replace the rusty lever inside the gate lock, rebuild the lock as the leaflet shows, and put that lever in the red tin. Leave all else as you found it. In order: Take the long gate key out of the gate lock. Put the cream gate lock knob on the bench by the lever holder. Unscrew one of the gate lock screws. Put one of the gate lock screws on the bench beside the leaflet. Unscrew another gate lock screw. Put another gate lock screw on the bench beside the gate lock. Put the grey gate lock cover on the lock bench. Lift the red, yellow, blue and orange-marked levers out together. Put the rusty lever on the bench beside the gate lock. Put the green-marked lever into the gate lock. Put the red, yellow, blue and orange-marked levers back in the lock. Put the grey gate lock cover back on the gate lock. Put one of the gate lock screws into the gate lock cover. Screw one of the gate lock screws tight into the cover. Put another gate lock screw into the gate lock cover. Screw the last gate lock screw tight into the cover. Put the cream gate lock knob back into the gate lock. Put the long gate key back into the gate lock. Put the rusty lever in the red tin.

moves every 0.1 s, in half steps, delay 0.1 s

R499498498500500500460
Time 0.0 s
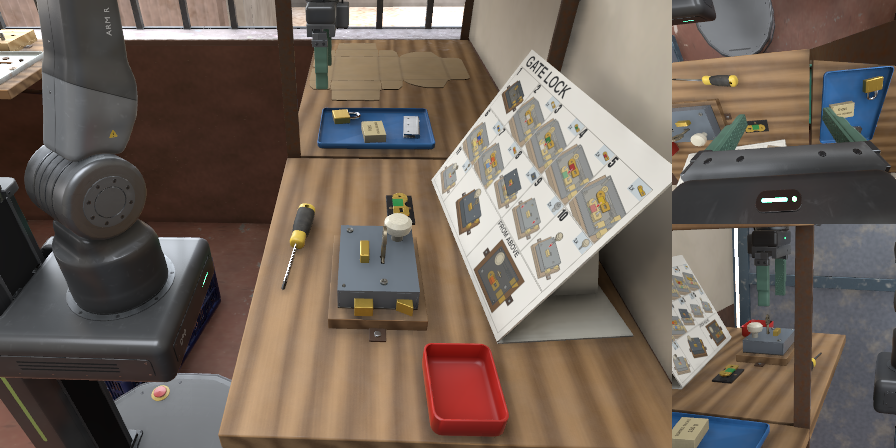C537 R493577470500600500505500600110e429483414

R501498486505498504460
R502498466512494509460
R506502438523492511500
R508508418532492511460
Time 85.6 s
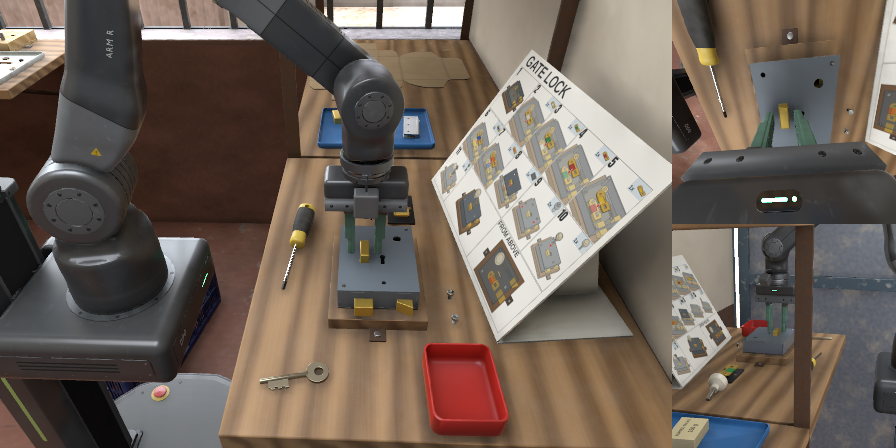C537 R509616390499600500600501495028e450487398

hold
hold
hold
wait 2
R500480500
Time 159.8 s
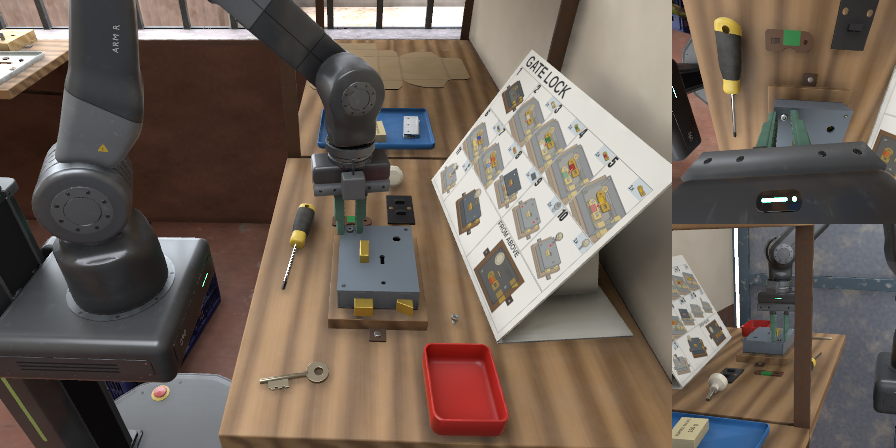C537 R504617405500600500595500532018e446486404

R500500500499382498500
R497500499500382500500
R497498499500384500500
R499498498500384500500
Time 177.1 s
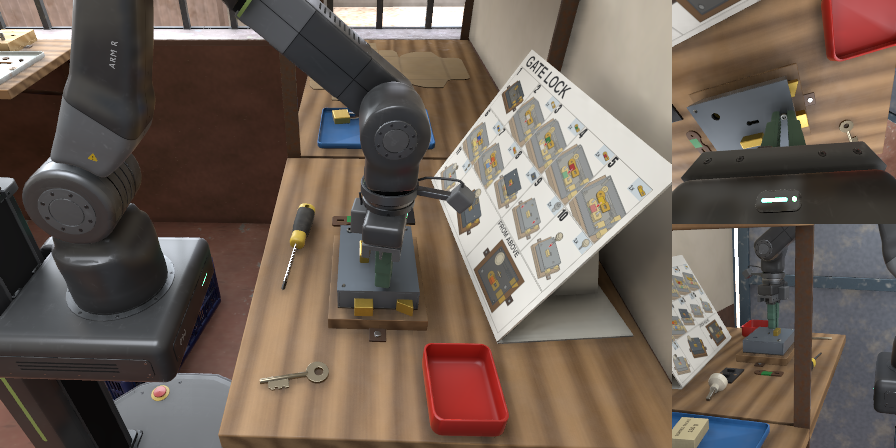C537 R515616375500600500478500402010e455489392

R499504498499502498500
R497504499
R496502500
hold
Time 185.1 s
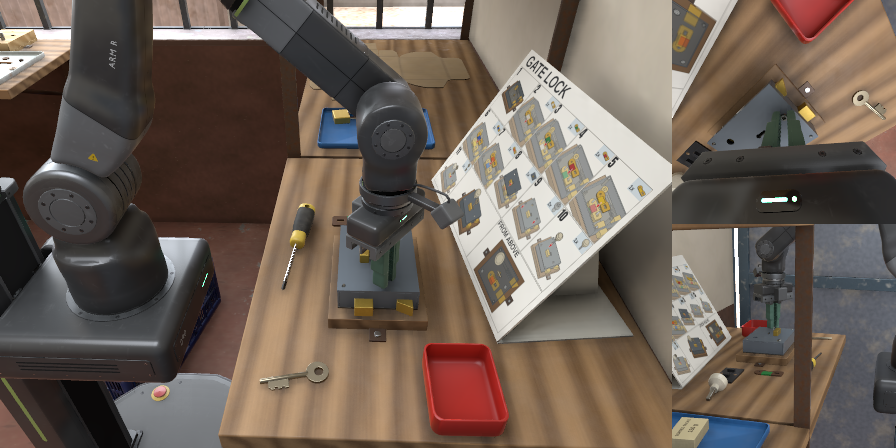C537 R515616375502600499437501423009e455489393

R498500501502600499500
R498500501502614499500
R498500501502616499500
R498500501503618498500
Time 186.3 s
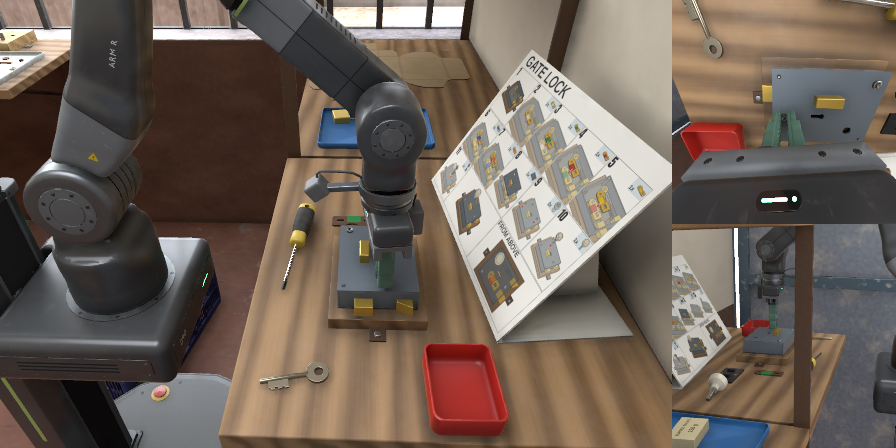C537 R515616375502600499515501599009e455489393

R500500500503618498500
R500500500503618498500
R500500500502616499500
R500500500502616499500
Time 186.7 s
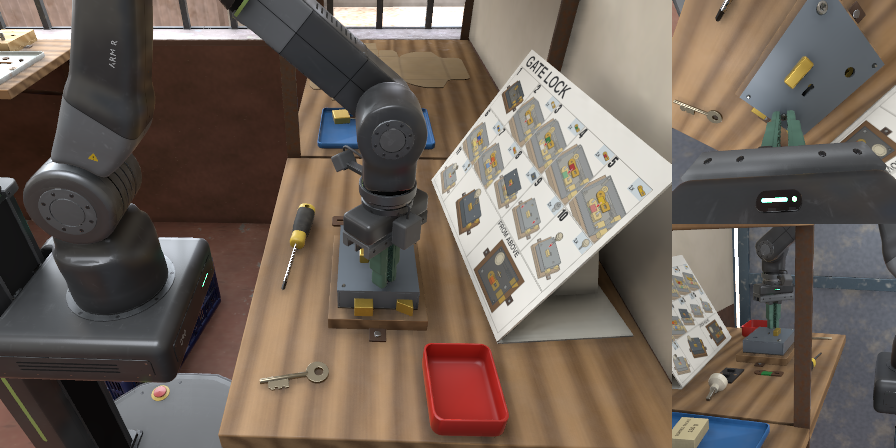C537 R515616375501600499587499550009e455489393

R500500500503618498500
R500500500503618498500
R499500498502618499500
R499500498502618499500
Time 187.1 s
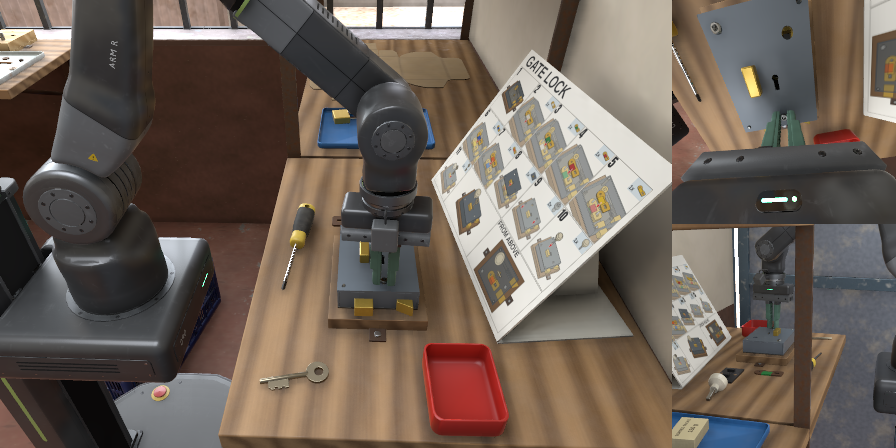C537 R515616375501600500593499463009e455489393

R499500498502616499500
R499500498502616499500
R500500500502610499510
R500500500500572500509
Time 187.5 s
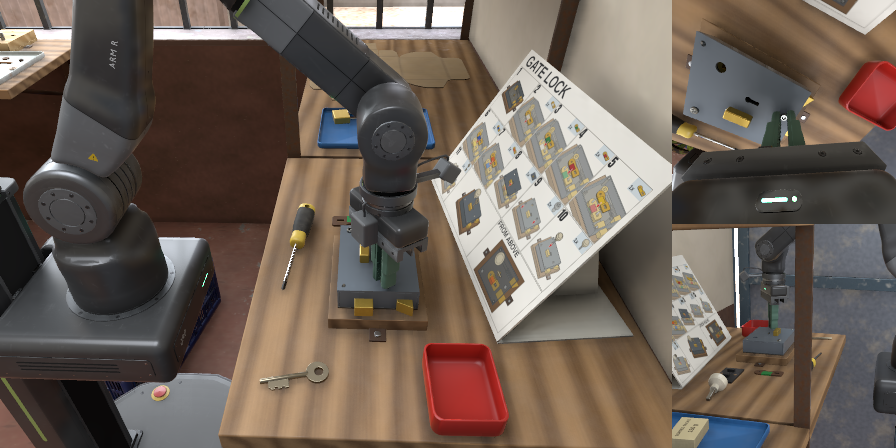C537 R515616375502600500532499405009e455489392

R498500501500530500500
hold
hold
hold
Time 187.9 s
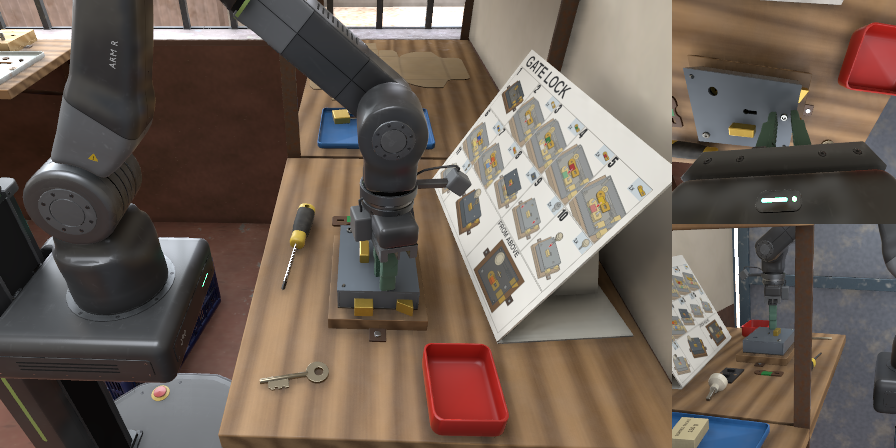C537 R515616375501600500519499402018e455489393

R497498499
hold
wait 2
R500500500499452498500
R500500500497402499500
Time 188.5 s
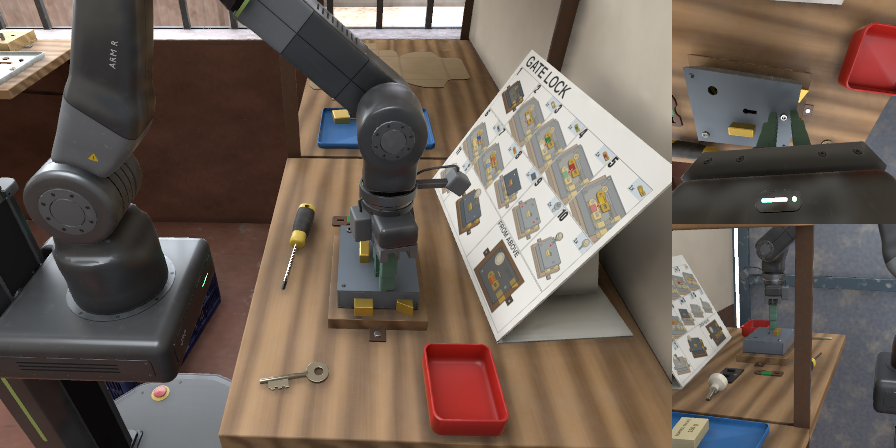C537 R515616375502600500533499406018e455489393

R498498501498384501500
R498498501498382501500
R499500498498382501500
R497500499498384501500
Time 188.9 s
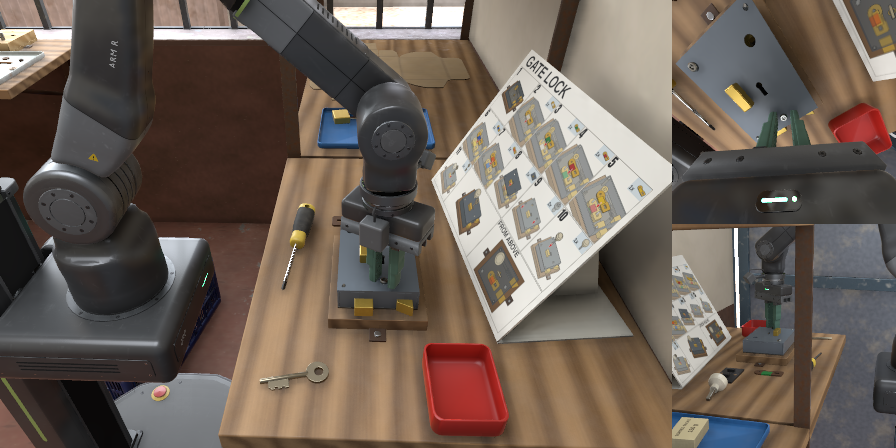C537 R515616375502600499594498467018e455489393

R498498501497384499500
R498498501497382499500
R498498501498382501500
R499500498498384501500
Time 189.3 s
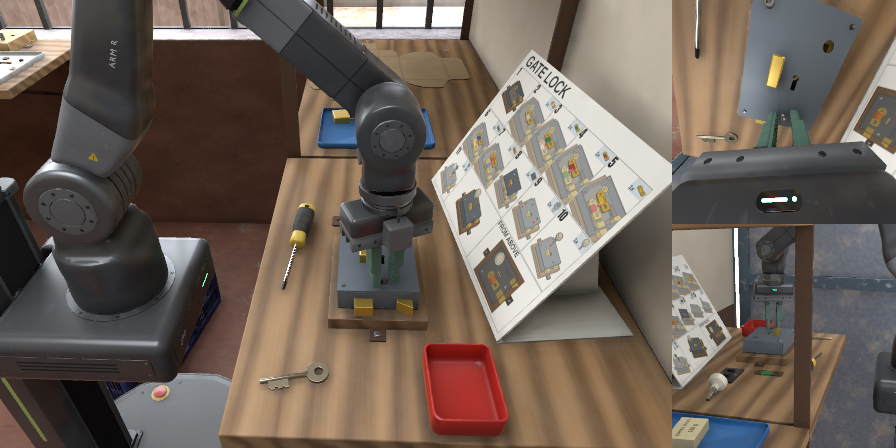C537 R515616375502600499585499553018e455489393

R499500498498384501500
R498500501498384501500
R498498501498382501500
R498498501497382499500
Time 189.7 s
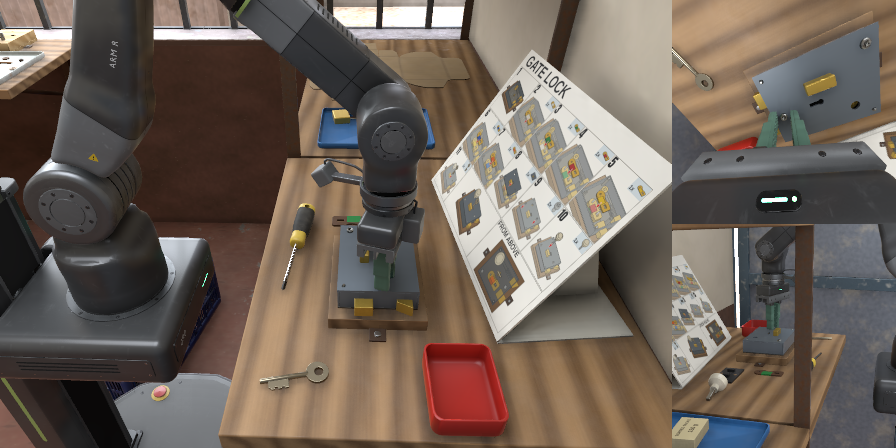C537 R515616375502600500512500599018e455489393

R498498501497384499500
R497500499498384501500
R499500498498382501500
R500498500498382501500
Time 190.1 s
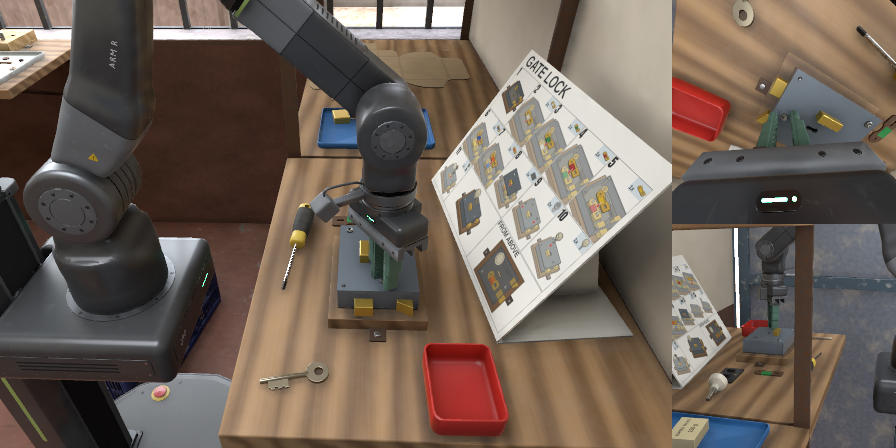C537 R515616375502600500430501571018e455489392

R498498501497384499500
R498500501497384499500
R497500499498382501500
R497498499498382501500
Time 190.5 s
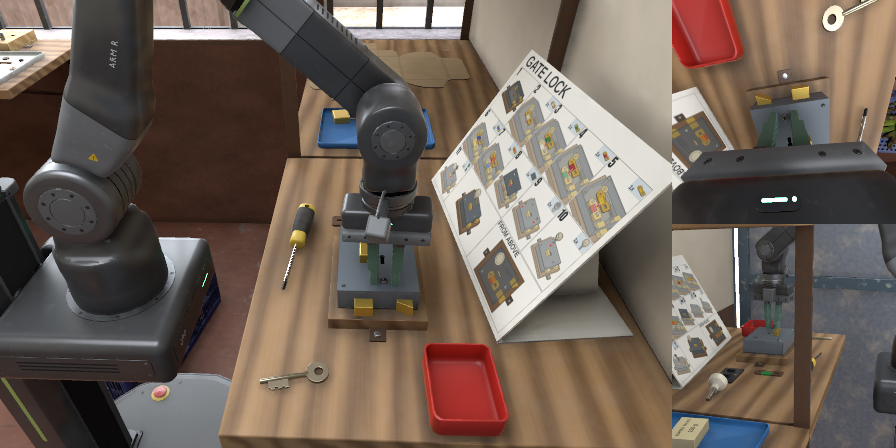C537 R515616375501600500401501490018e455489393

R498498501497384499500
R498498501497392499482
R498500501498428501500
R499500498500470500500
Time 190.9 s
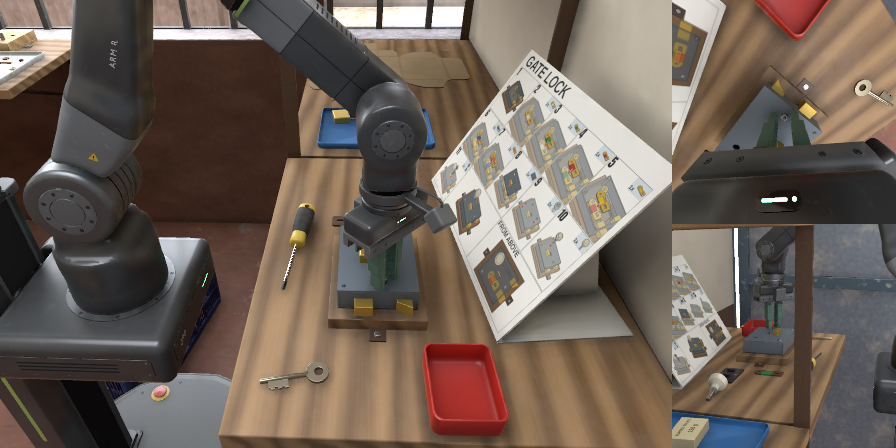C537 R515616375501600499434500425018e455489393

hold
R500498500
R500498500500500500500
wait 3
R500498500501550497500
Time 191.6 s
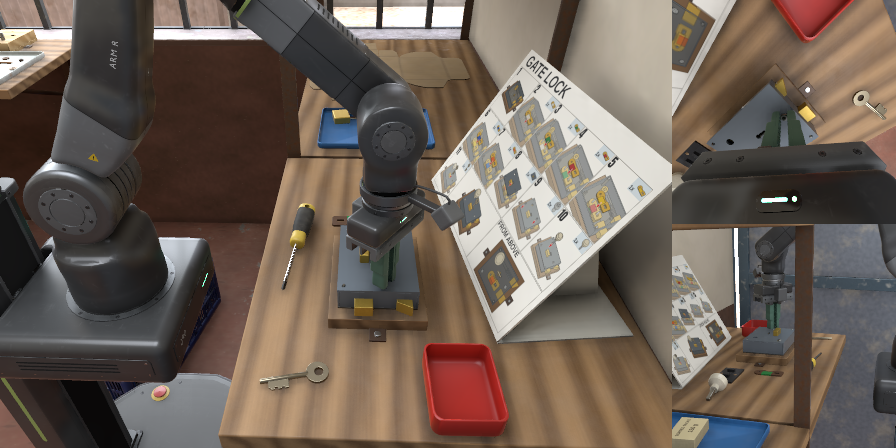C537 R515616375501600500437500423009e455489393

R500498500502600499500
R500498500502616499500
R500498500502616499500
R500498500502616499500
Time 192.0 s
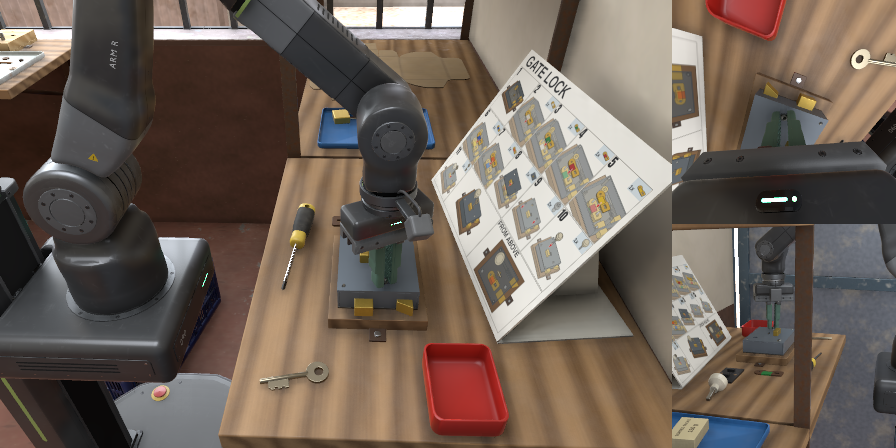C537 R515617375501600499402501482009e455489393

R500498500502618499500
R500498500502618499500
R500498500502616499500
R500498500502616499500
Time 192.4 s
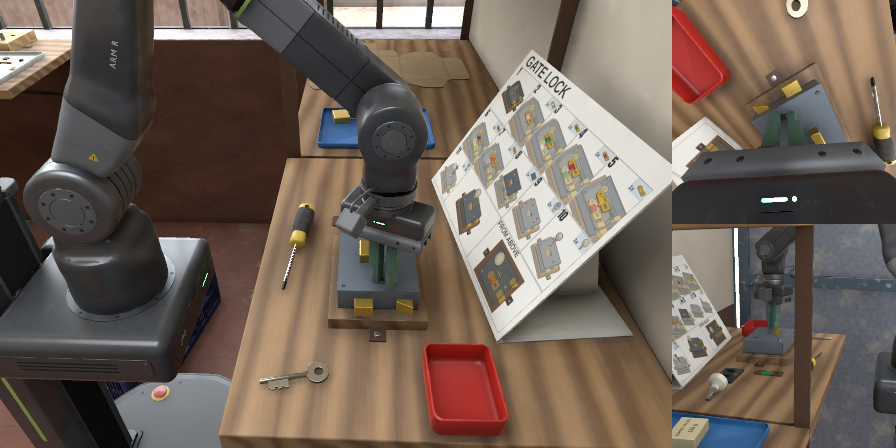C537 R515617375501600499425501566009e455489393

R500498500502618499500
R500498500503618498500
R500498500503618498500
R500498500502618499500
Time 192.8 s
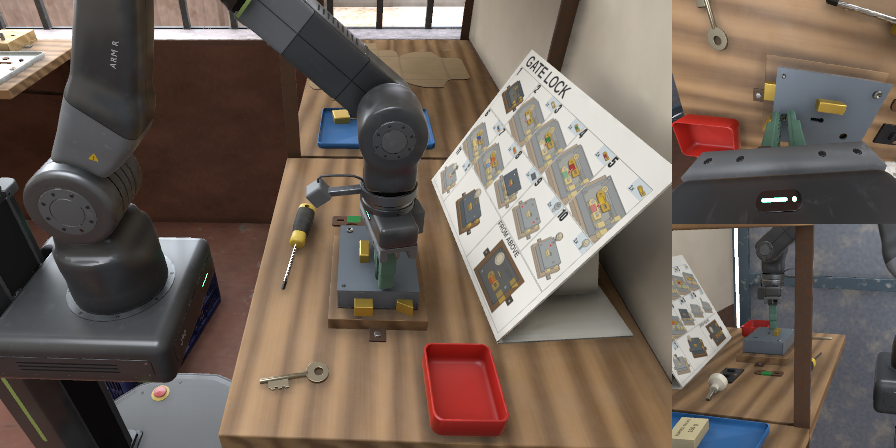C537 R515617375501600500504500600009e455489392

R500498500502616499500
R500500500502616499500
R500500500502618499500
R500500500502618499500
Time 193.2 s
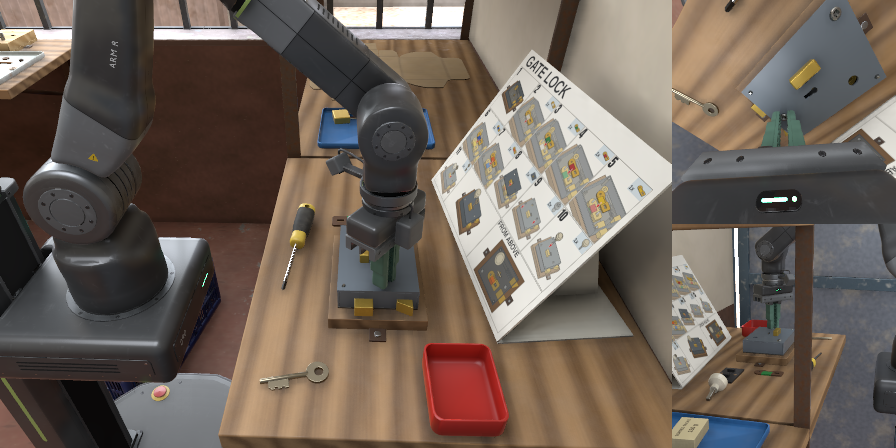C537 R515616375501600500581499559009e455489393

R500500500501616497500
R500500500501616497500
R500500500502618499500
R500500500503618498500
